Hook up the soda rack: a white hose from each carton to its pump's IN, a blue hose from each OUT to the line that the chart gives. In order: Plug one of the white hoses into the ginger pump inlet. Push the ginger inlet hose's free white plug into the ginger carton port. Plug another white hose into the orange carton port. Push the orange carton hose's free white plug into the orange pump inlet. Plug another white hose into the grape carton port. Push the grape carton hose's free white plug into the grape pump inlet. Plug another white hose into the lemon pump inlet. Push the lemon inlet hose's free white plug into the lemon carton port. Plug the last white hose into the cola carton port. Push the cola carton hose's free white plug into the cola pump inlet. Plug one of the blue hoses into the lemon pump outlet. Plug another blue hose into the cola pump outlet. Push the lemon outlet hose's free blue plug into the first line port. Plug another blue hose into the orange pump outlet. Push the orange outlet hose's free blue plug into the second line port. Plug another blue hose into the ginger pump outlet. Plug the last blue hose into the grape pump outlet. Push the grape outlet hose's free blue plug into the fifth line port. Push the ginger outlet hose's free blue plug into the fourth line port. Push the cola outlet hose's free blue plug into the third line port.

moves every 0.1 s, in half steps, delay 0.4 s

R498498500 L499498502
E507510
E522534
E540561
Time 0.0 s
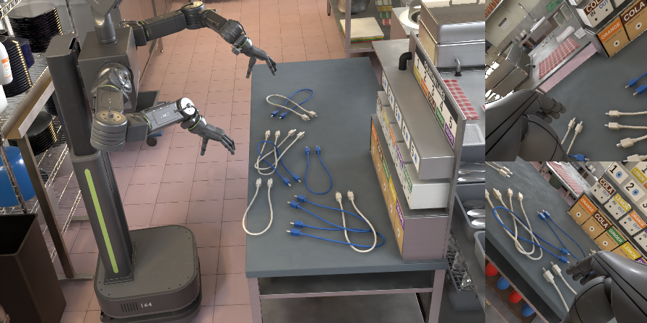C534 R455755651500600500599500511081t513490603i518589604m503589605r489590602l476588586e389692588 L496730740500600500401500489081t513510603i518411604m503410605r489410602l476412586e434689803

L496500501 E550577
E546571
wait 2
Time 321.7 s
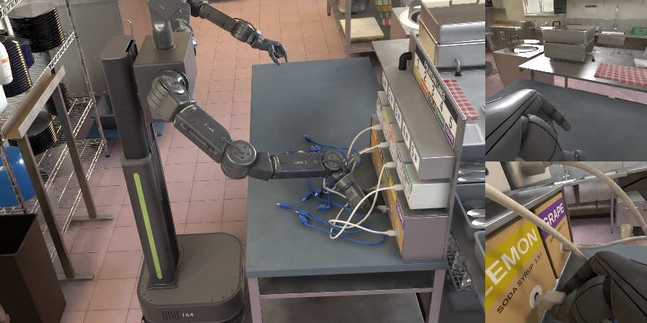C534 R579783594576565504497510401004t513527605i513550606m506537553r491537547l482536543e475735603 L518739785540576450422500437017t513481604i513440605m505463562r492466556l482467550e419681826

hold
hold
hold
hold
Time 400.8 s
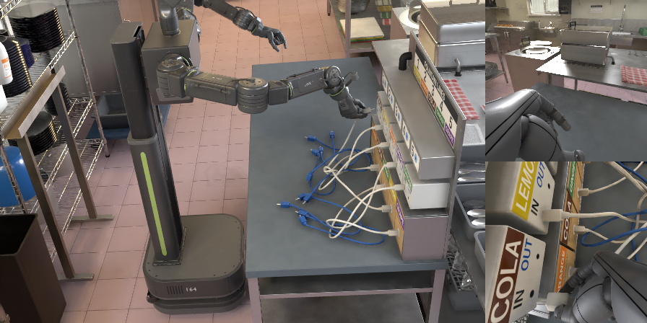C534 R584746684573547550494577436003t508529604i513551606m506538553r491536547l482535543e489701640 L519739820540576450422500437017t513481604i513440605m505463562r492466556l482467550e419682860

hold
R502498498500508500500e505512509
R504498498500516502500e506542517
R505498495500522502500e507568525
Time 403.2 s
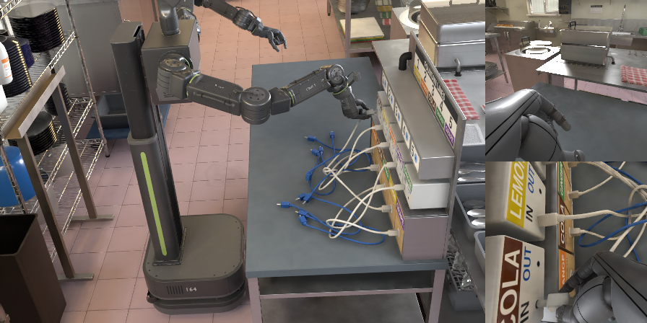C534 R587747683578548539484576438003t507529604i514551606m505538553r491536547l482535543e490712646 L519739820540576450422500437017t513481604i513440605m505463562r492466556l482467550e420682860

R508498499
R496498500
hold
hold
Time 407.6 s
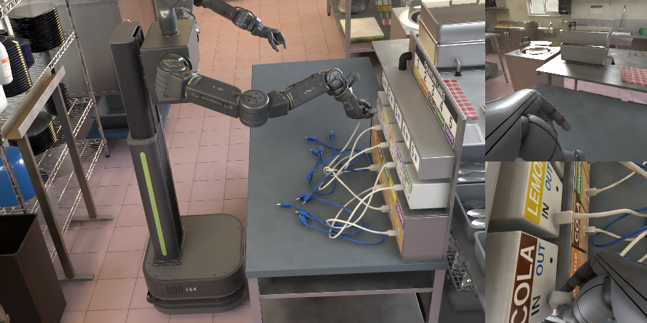C534 R589746683579540546498577436002t507531603i513553606m506538553r491536547l482535543e490714645 L519738819541576450422500437017t513481604i513440605m505463562r492466556l482467550e420682860

hold
hold
hold
R503498506
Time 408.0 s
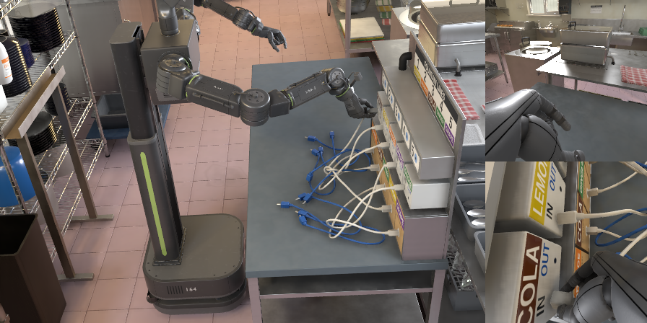C534 R591745683579540546497577436002t506531603i513553606m506538553r491536547l482535543e490714646 L519739819540576450422500437017t513481604i513440605m505463562r492466556l482467550e420682860

R498500504
R494500503
R492500501
R492500501
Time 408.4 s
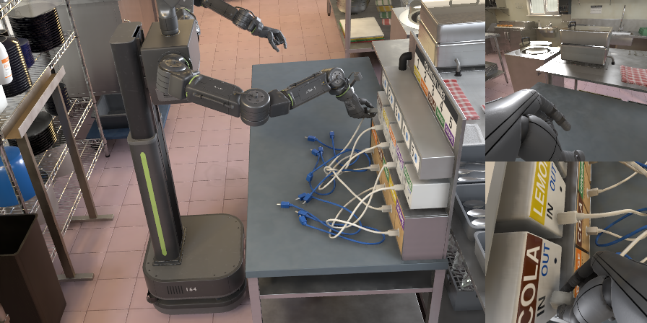C534 R591745683579540546498577436002t507531603i513554606m506538553r491536547l482535543e490714646 L519738819541576450422500437017t513481604i513440605m505463562r492466556l482467550e420682860

hold
hold
hold
R496500500t507526488
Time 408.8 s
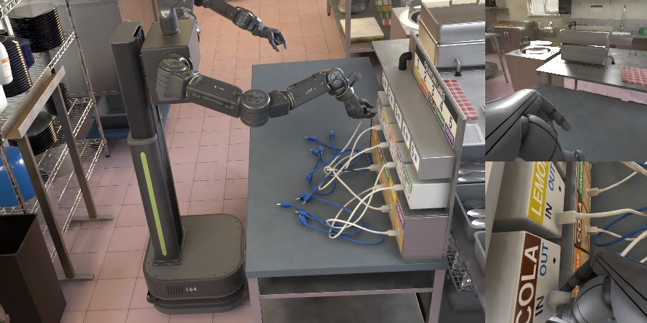C534 R590746683580540546498577436002t508531603i513553606m506538553r491536547l482535543e490714645 L519739820540576450422500437017t513481604i513440605m505463562r492466556l482467550e420682860

R496500498t506518493i504477490m500500502r500500501l500500501
Rt504503499i501492497m500499503r500499503l501499505
R494500497t504492500i500504499m500499508r501498507l500499504
R481494490t504491500i500505499m500499505r500499505l501499505
R466488482500498500500t503491501i500505500m500500504r500499504l500499503
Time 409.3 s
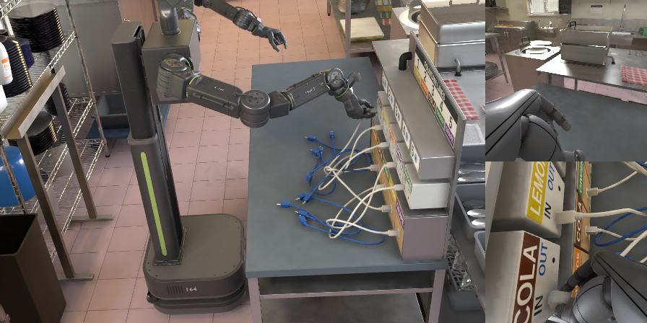C534 R590746683580540546498577436003t509530604i513553606m506538553r491536547l482535543e489714644 L519739820540576450422500437017t513481604i513440605m505463562r492466556l482467550e419682860

R446488482498490500500t501496500m499500504r500500503e470494449
R432492490494482501500t500499500i500501500m500500503l500500501
R428498504490472503500m500500502
R428502519486466504500i500499500
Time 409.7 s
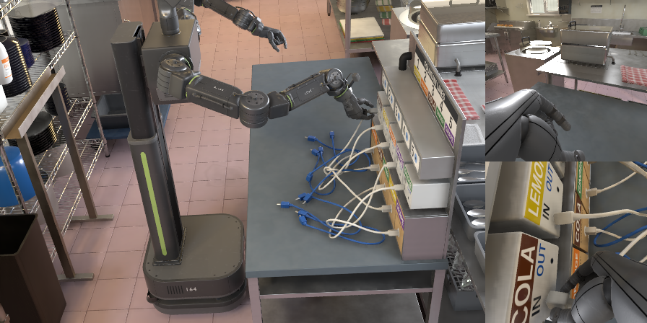C534 R589745683580540546499577436011t513522604i513557605m506537559r492534553l482533548e489715644 L519739820540576449422500437017t513481604i513440605m505463562r492466556l482467550e419682860

R431506528484462504500
R434508534482460504500
R438512538482458504500
R440514539482458504500
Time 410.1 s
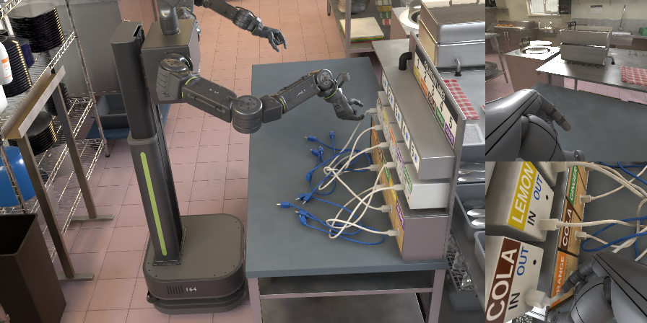C534 R579744682575542552504575434015t513520604i513559605m505536563r492534555l482533550e483714635 L519739820540576449422500437017t513481604i513440605m505463562r492466556l482467550e420682860

R448516536482458502500e490496487
R456520535484460498500
R470524534483460494500
R479528531483460490500
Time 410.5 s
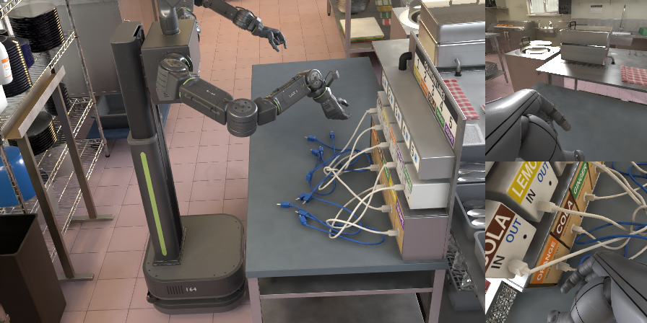C534 R568746688561548562518568429015t513520604i513558605m505536563r492534555l482533550e479714630 L519739820540576449422500437017t513481604i513440605m505463562r492466556l482467550e420682860

R487532530482460486500
R491536527484462484500
R493538527484462484500
R495538527484462484500
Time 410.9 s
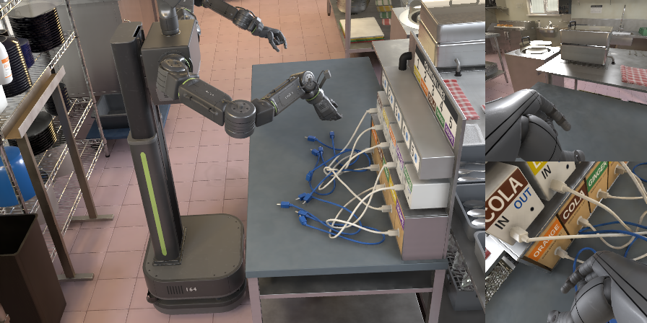C534 R561750695546555570537560429015t513520604i513558605m505536563r492534555l482533550e478714629 L519739820540576449422500437017t513481604i513440605m505463562r492466556l482467550e420682860

R493536527482462484500e505508507
R493536529482462484500
R492536531484462484500
R494536531484462484500
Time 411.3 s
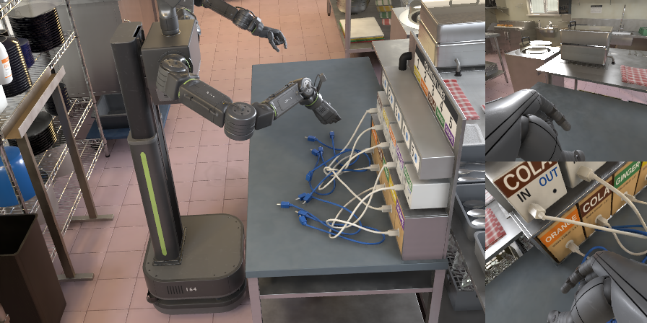C534 R560756699537557573554551433015t513520604i513558605m505536563r492534555l482533550e478716629 L519739820540576450422500437017t513481604i513440605m505463562r492466556l482467550e420682860

R493536529484462484500
R495536527484462484500
R497538525486464482500
R499540522487464479500
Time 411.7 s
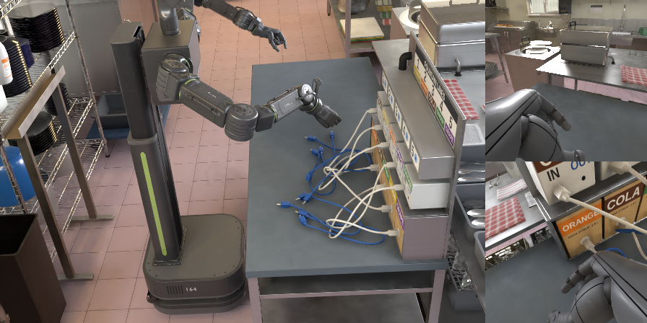C534 R559762704526562574571539442015t513520604i513558605m505536563r492534555l482533550e478718630 L519739820540576450422500437017t513481604i513440605m505463562r492466556l482467550e419682860

R500544520489464477500
R500548516489464477500e506514515
R502550516491464475500
R504548516493464475500
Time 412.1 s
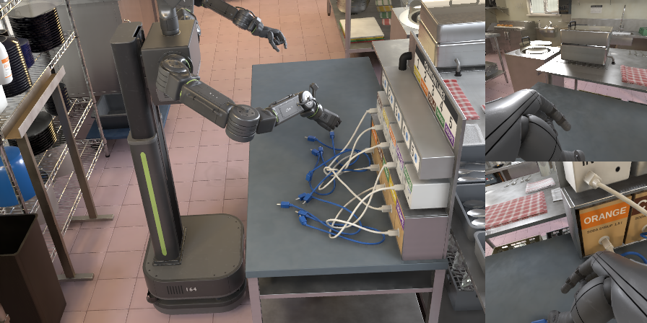C534 R558768708517566573585527455015t513520604i513558605m505536563r492534555l482533550e479720632 L519739820540576450422500437017t513481604i513440605m505463562r492466556l482467550e419682860

R504544516493468477500
R502538514493470479500
R499530512496476482500
R499522508496482486500
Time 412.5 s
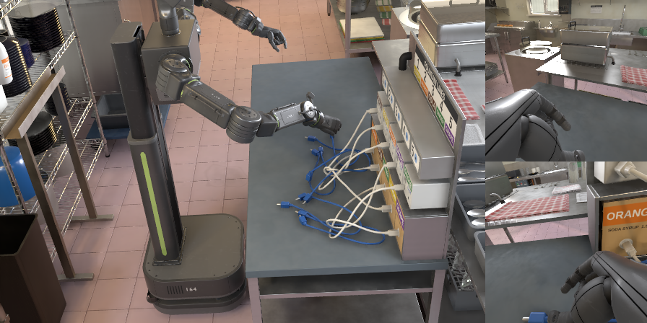C534 R559776711511569572595514472015t513520604i513558605m505536563r492534555l482533550e480722634 L519739820540576450422500437017t513481604i513440605m505463562r492466556l482467550e420682860

hold
R498506502
R498502500
hold
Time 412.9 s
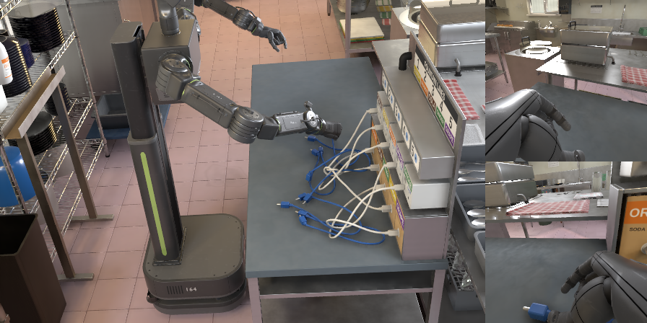C534 R559782713507570571599502488015t513520604i513558605m505536563r492534555l482533550e481725637 L519739820540576450422500437017t513481604i513440605m505463562r492466556l482467550e420682860

hold
hold
hold
hold
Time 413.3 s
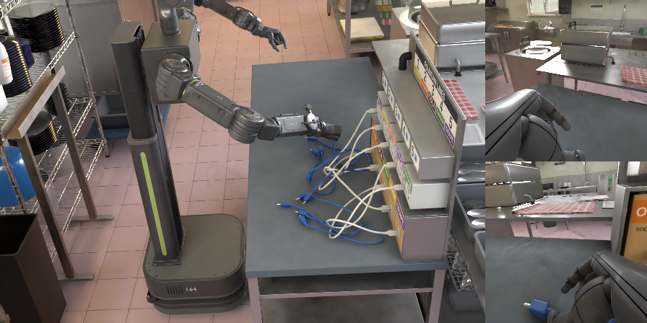C534 R559784714507570571600500491015t513520604i513558605m505536563r492534555l482533550e482725638 L519739820540576450422500437017t513481604i513440605m505463562r492466556l482467550e420682860

R496498498
hold
hold
R498498498
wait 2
R500502504
R501508512502500500500
R503514522
R504520530
R504522532502500500500
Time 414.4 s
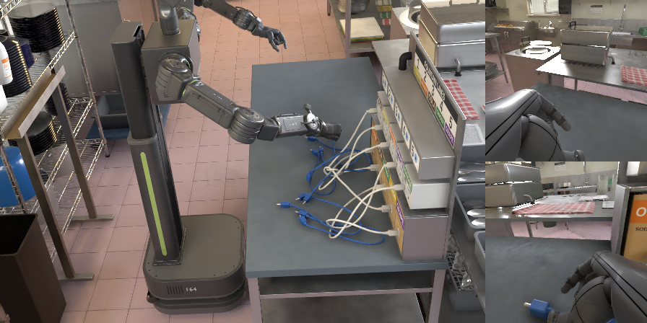C534 R559784714507570571600500491015t513520604i513558605m505536563r492534555l482533550e481725638 L519739820540576449422500437017t513481604i513440605m505463562r492466556l482467550e420682860

R502526530
R501526524
R500528518
R501522512
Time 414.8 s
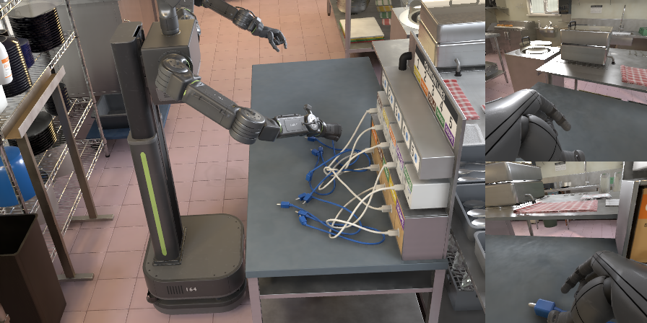C534 R560786718507570571600500491015t513520604i513558605m505536563r492534555l482533550e482727641 L519739820540576450422500437017t513481604i513440605m505463562r492466556l482467550e420682860

R499518508
R498512504
Rl500500501
hold
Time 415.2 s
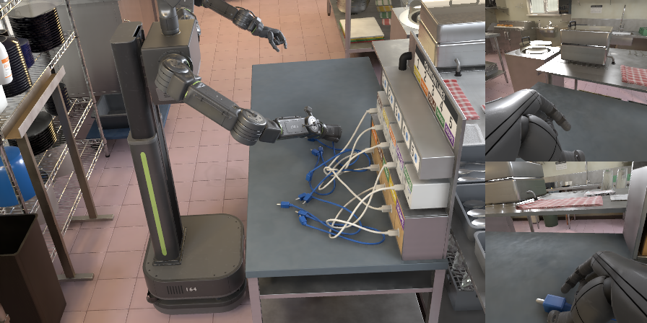C534 R560790722507569572600500491015t513520604i513558605m505536563r492534555l482533550e483731645 L519739820540576450422500437017t513481604i513440605m505463562r492466556l482467550e420682860

hold
hold
Rt500504500i500495500
hold
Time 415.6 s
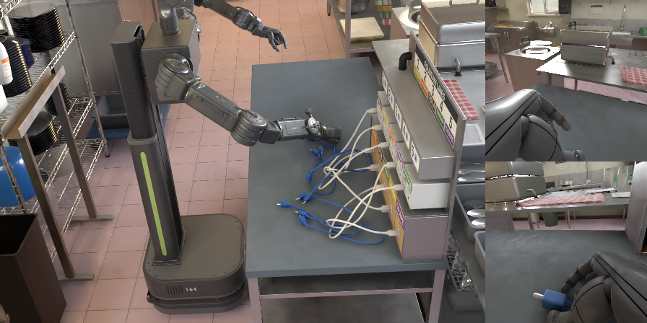C534 R560792722507569572600500491015t513520604i513558605m505536563r492534555l482533550e483733647 L519739820540576450422500437017t513481604i513440605m505463562r492466556l482467550e420682860

Ri500495500
Rt499503500i500495500
Rt499503500i500495500
Rt500503500i501494500
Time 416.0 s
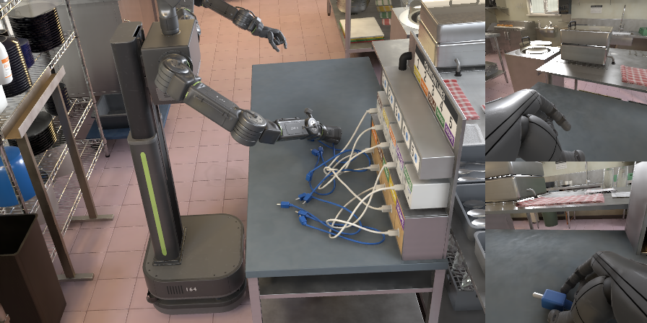C534 R560792722507569572600500491012t513522604i513556605m505536563r492534555l482533550e483733647 L519739820540576449422500437017t513481604i513440605m505463562r492466556l482467550e420682860

Rt500506499i501492498m500500499l500500499
Rt501518495i503481493m500500497r500500498l500500498
Rt503528489i505473486
Rt504529488i506472485m500500497r500500497l501500498
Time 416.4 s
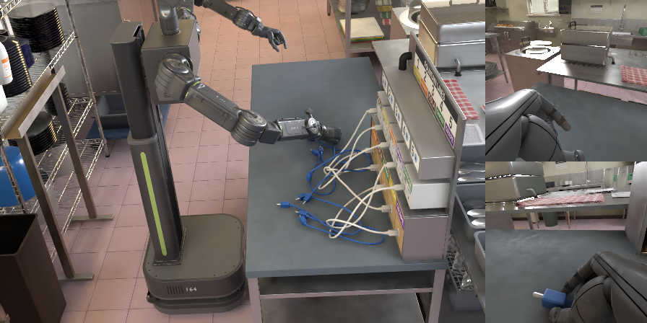C534 R560792722507569572600500491007t513524604i513551606m505536563r492534555l482533550e483733647 L519739820540576449422500437017t513481604i513440605m505463562r492466556l482467550e420682860

Ri506472485m500500497l501500498
Rr500500498
Rt503529487i506472485m500500497r500500498l500500498
Rr500500498l500500498
